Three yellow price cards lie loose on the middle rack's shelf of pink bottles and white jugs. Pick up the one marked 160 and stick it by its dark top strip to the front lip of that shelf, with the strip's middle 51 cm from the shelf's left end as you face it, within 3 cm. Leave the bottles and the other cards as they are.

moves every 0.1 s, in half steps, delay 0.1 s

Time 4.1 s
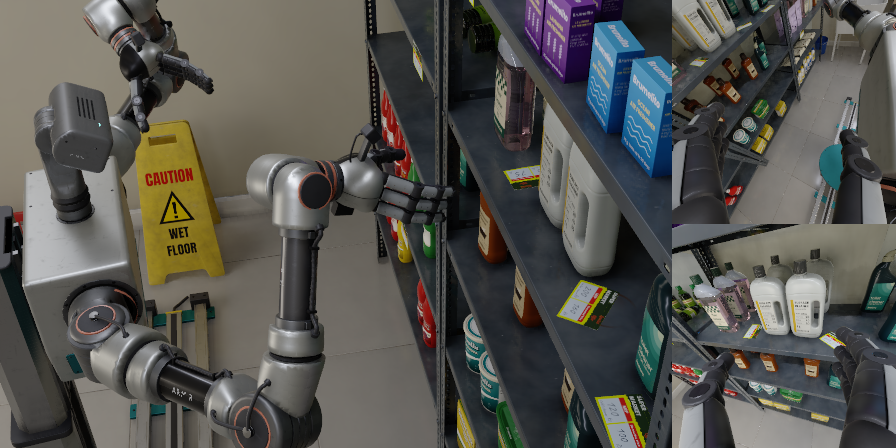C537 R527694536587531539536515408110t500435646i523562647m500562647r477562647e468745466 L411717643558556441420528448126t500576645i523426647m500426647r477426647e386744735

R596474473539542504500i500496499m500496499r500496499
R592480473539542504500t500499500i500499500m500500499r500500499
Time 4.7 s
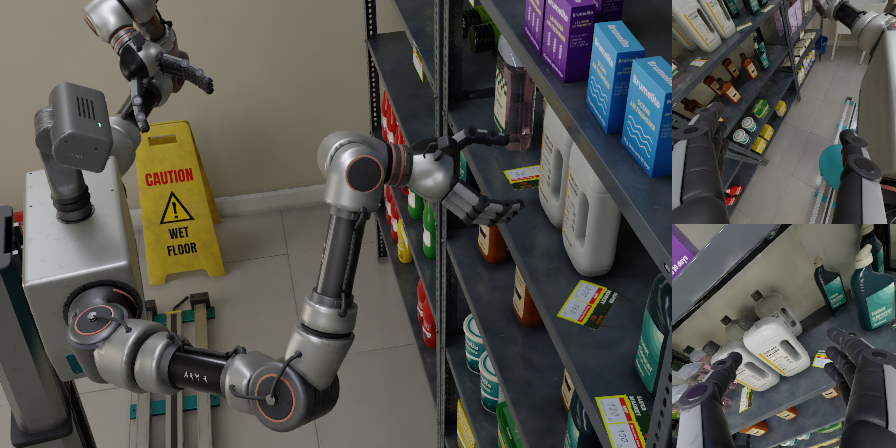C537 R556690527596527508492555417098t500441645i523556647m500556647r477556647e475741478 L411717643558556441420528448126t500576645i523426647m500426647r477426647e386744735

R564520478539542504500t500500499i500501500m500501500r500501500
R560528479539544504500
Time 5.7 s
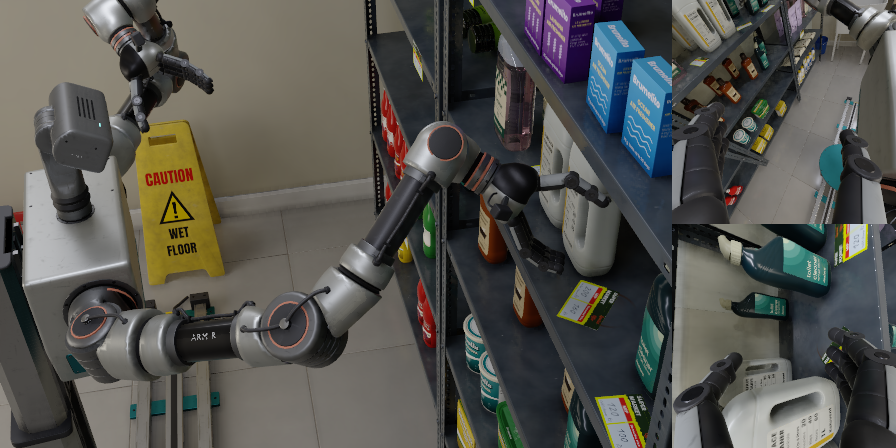C537 R580715521579548463448585498098t500441645i523557646m500557647r477557647e478727495 L411717643558556441420528448126t500576645i523426647m500426647r477426647e386744735

R515566506537540506500e506486548 L500500500
R513558507533534506500e510498547
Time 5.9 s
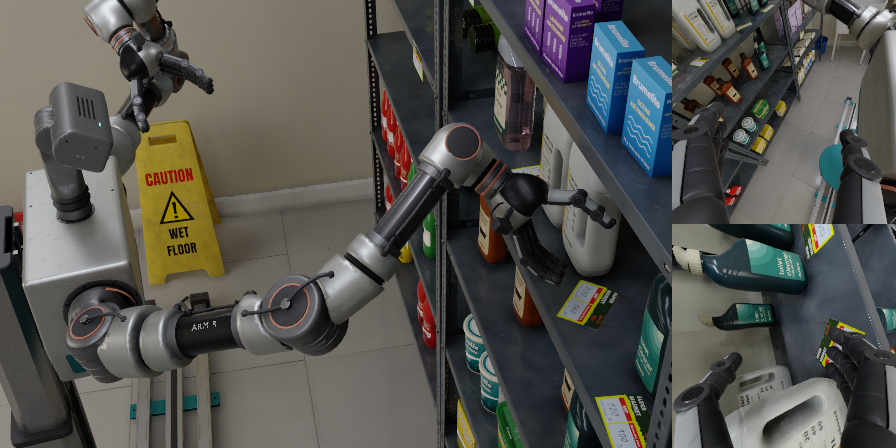C537 R582722521572555458447583518098t500441645i523557646m500557647r477557647e479726500 L411717643558556441420528448126t500576645i523426647m500426647r477426647e386744735

R511546507525526505500
R504526504512514503500
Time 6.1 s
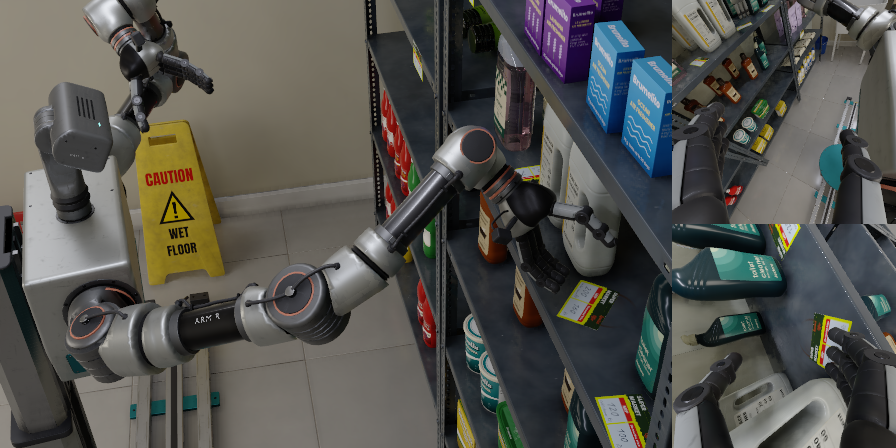C537 R583727522567561457448579532098t500441645i523557646m500557647r477557647e480726505 L411717643558556441420528448126t500576645i523426647m500426647r477426647e386744735

R500508500
hold
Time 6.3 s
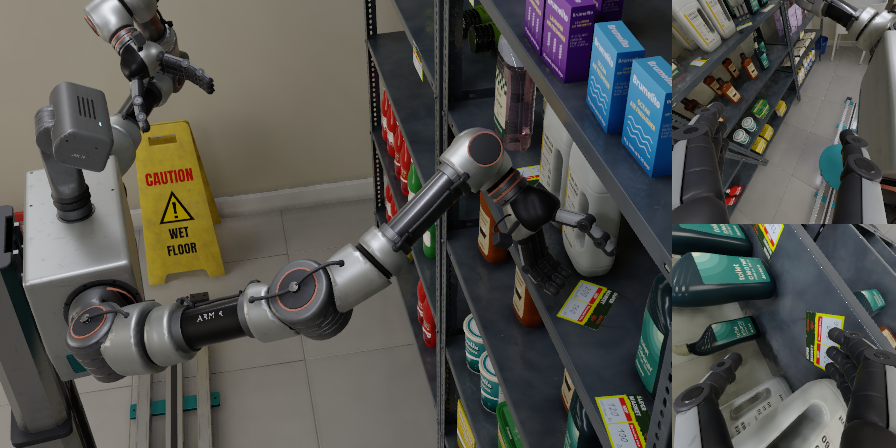C537 R583729522566562456449579534098t500441645i523557646m500557647r477557647e480726505 L412717643558556441420528448126t500576645i523426647m500426647r477426647e386744735

hold
R519512494500498500500
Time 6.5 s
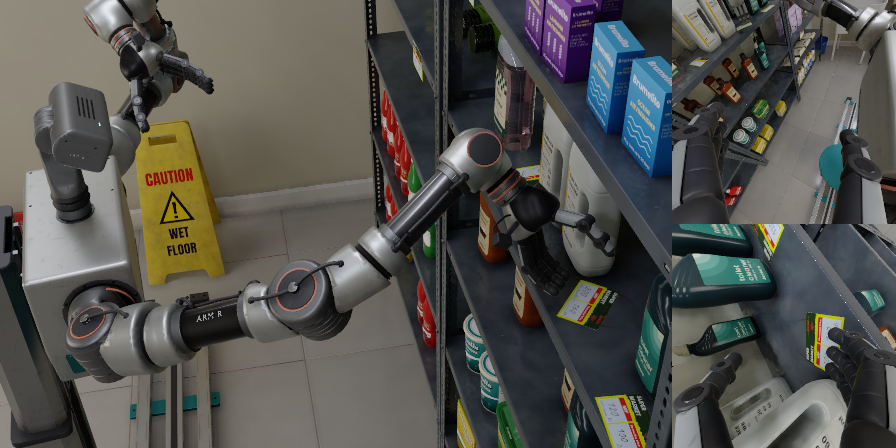C537 R583728522566561456449579534098t500441645i523557646m500557647r477557647e480726505 L411717643558556441420528448126t500576645i523426647m500426647r477426647e386744735

R537524488500496500500
R539528487500494500500
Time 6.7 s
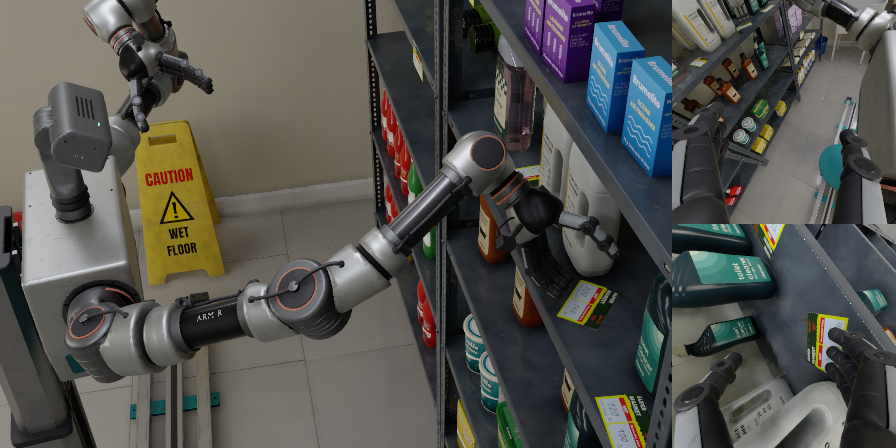C537 R586731520566562457448579533098t500441645i523557646m500557647r477557647e481727507 L411717643558556441420528448126t500576645i523426647m500426647r477426647e386744735

R531526490
R519524492
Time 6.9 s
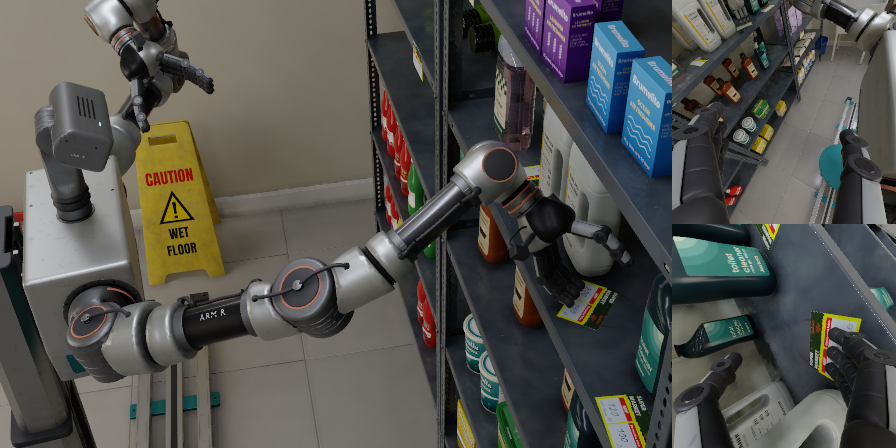C537 R590734519567562458447579532098t500441645i523557646m500557647r477557647e481728509 L412717643558556441420528448126t500576645i523426647m500426647r477426647e386744735

R507518495
R502510498
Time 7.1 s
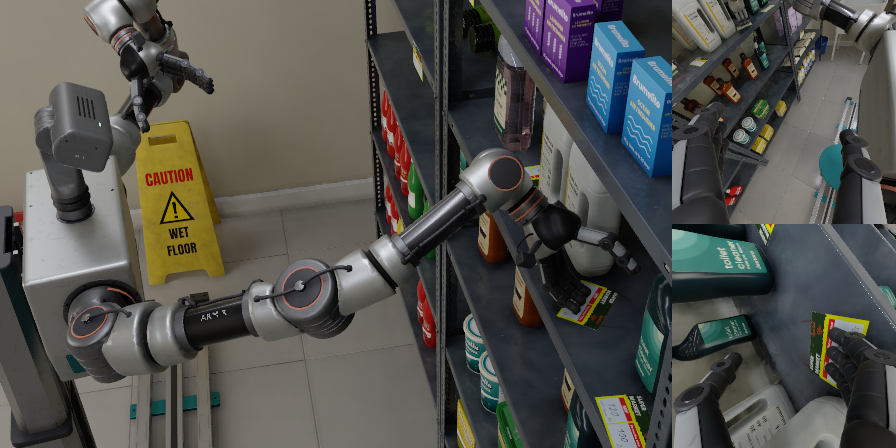C537 R591736519567562458447579532098t500441645i523557646m500557647r477557647e482729508 L411717643558556441420528448126t500576645i523426647m500426647r477426647e386744735

R500504500500498500500
R496502496500490500500
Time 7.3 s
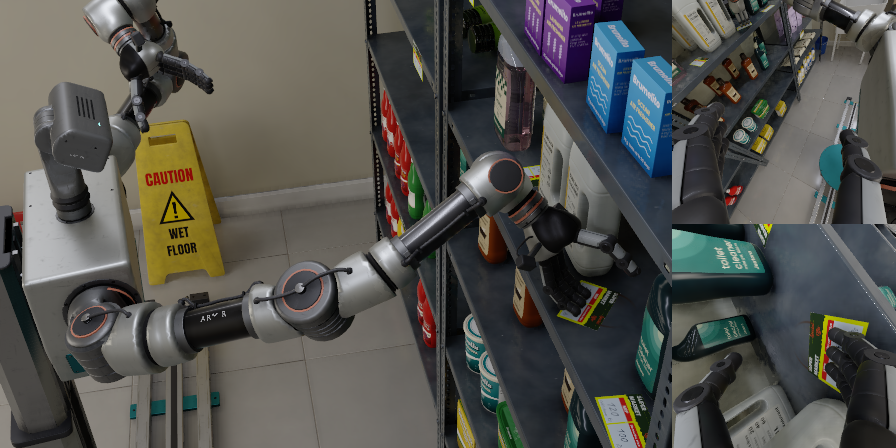C537 R591736519567562459447579532098t500441645i523557646m500557647r477557647e482729508 L411717643558556441420528448126t500576645i523426647m500426647r477426647e386744735

R491502493500480500500
R485502490500472500500
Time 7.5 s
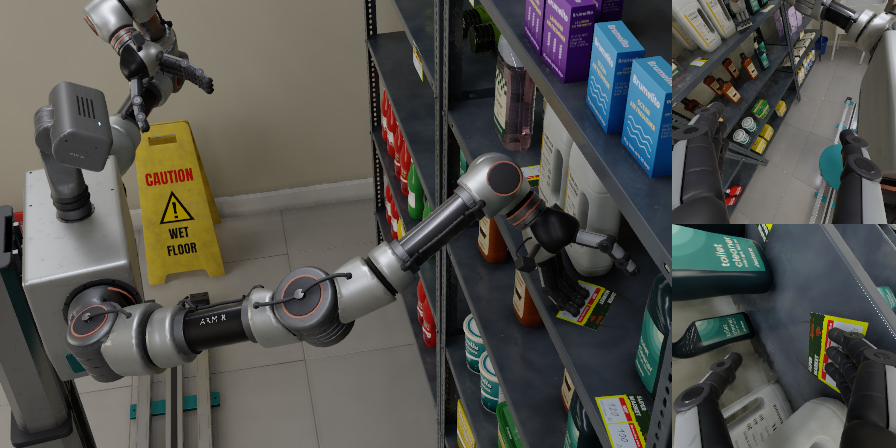C537 R590736519570562464445579528098t500441645i523557646m500557647r477557647e481731502 L411717643558556441420528448126t500576645i523426647m500426647r477426647e386744735

R480502486502466500500
R478502486502464500500r500502499
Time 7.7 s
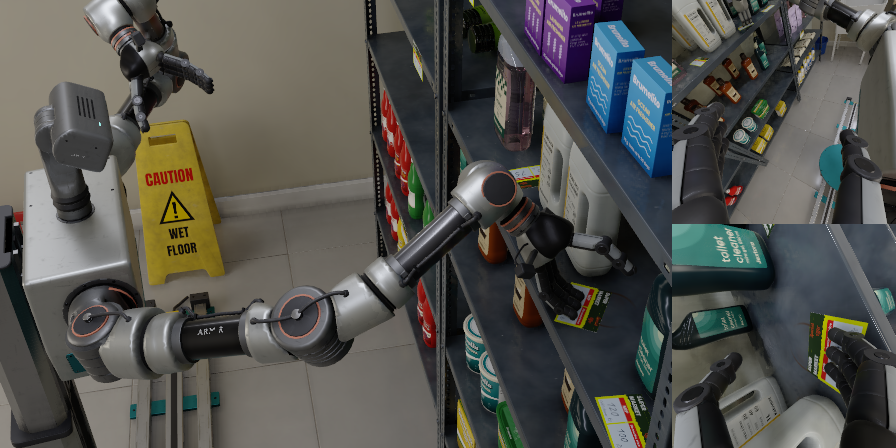C537 R588736517574561473442579521098t500441645i523557646m500556647r477556647e480734493 L411717643558556441420528448126t500576645i523426647m500426647r477426647e386744735

R479502488500464500500m500502499
R481502490500462500500i500501500
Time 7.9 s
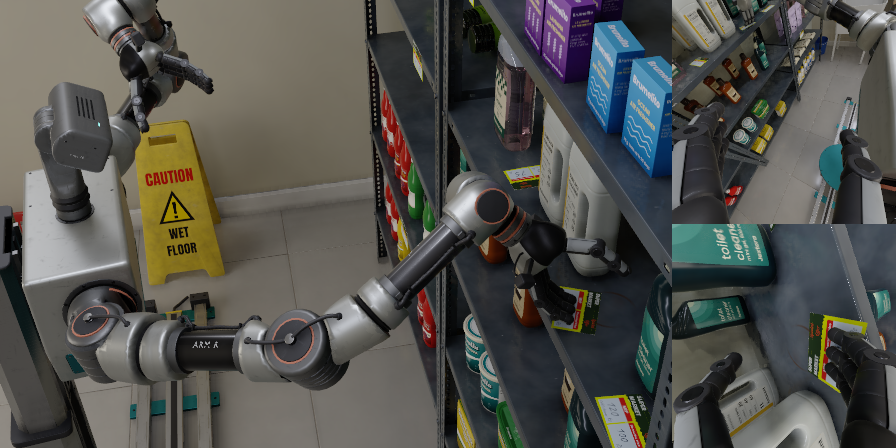C537 R586736516577561482440579514098t500441645i523557647m500556647r477557646e478737486 L411717643558556441420528448126t500576645i523426647m500426647r477426647e386744735

R481502490500462500500r500502500
R481502488500462502500m500502500
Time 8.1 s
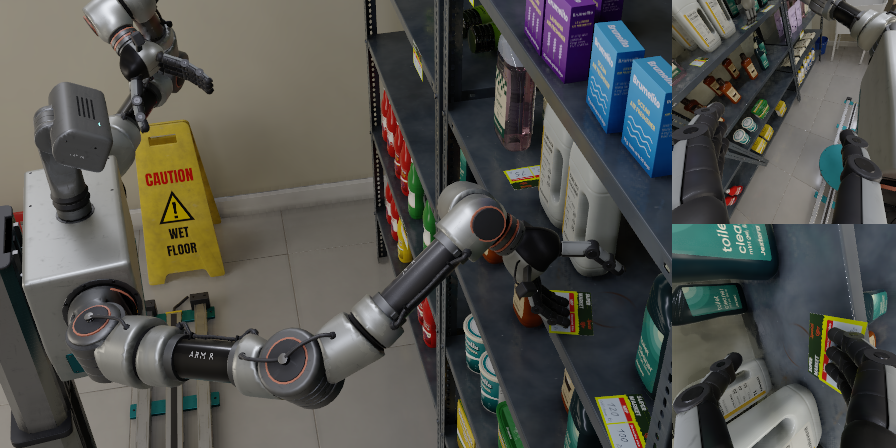C537 R583736516579561493439579505098t500441645i523557647m500557646r477557646e476740480 L411717643558556441420528448126t500576645i523426647m500426647r477426647e386744735

R480502486500464502500
R484502488502470500500
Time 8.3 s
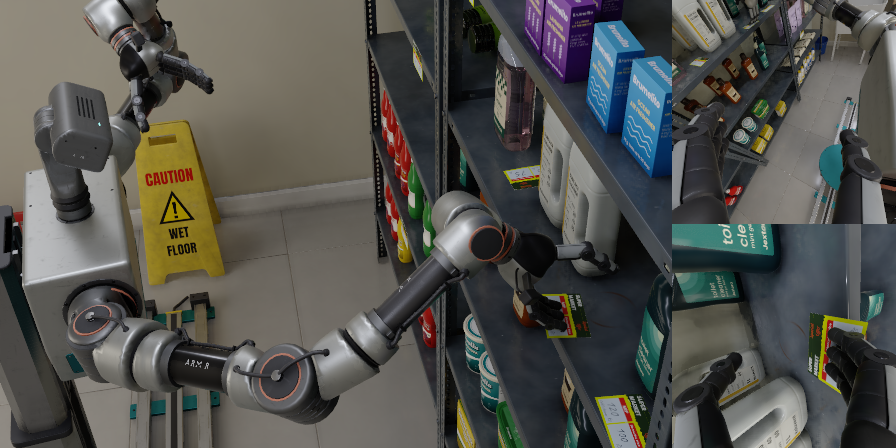C537 R581736515578562504438579496098t500441645i523557647m500557646r477557646e474742475 L411717643558556441420528448126t500576645i523426647m500426647r477426647e386744735

R489500491502476500500i500501500
R494494497500486500500
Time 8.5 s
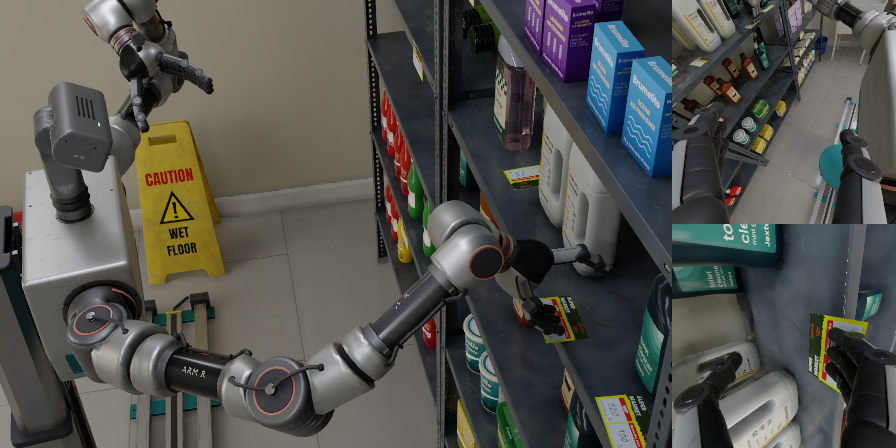C537 R580736514578562511439579491099t500441645i523557647m500558646r477557647e472743472 L411717643558556441420528448126t500576645i523426647m500426647r477426647e386744735

R498486500
R490484501502498496500m500500501r500499500
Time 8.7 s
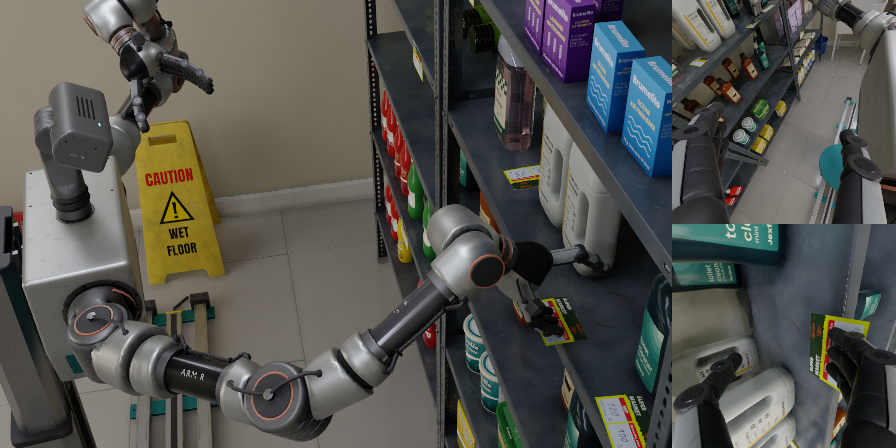C537 R579735513578562513439579490100t500441645i523558647m500558646r477558646e472743472 L411717643558556441420528448126t500576645i523426647m500426647r477426647e386744735

R478486499503500492500m500499500r500499500
R457492491502500484500
